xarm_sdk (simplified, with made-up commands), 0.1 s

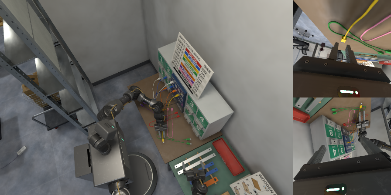R 541 -171 319, 18 80 -57, -98 22 0, 110. L 422 155 50, -10 -66 -74, 99 -15 0, 24. Base. Camera 308 -339 1643, 5 50 -86, 96 -26 -10
right.set_servo_cartesian([540.5, -171.5, 319.3, 179.8, 55.1, -102.9])
right.set_gripper_position(850)
left.set_servo_cartesian([421.7, 154.5, 49.7, 179.8, 42.1, 81.2])
left.set_gripper_position(185)
base.move(0.0, 0.0, 0.0)

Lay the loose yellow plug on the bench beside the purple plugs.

right.set_servo_cartesian([540.6, -171.2, 319.3, 179.9, 55.1, -102.8])
left.set_servo_cartesian([423.8, 146.1, 41.5, 179.4, 42.0, 80.6])
left.set_gripper_position(208)
